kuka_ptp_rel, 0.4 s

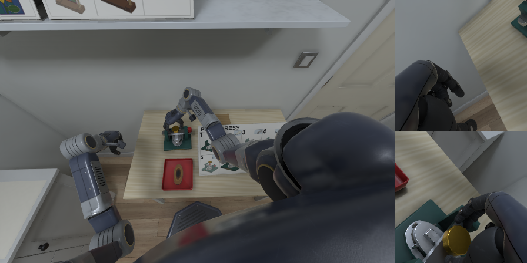R joints 7 40 -8 50 41 -84 -85, 561 -125 121, 0 -1 -100, 16 99 -1, 48, tips 15 15 124, 24 78 125, 6 78 125, -10 40 66, -21 39 60. L joints -3 20 1 93 8 -79 -23, 530 159 193, -1 10 -99, -92 40 5, 23, tips 15 -21 124, 15 -73 125, 6 -44 74, -10 -40 66, -21 -39 60. Torso joints 760. Base. Head -27 57. Camera 97 -32 788, 49 -25 -84, -46 -89 0

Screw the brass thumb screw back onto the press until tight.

R: PTP_REL {A1 -0.23, A2 3.35, A3 -1.02, A4 -5.24, A5 0.94, A6 -2.59, A7 -6.56}
R: GRIP(48.2)
R: SET_index({index_x -1.0, index_y -0.1, index_z 0.0})
L: PTP_REL {A1 -0.02, A2 -0.08, A3 -0.01, A4 0.15, A5 -0.02, A6 -0.04, A7 0.04}
L: GRIP(22.2)
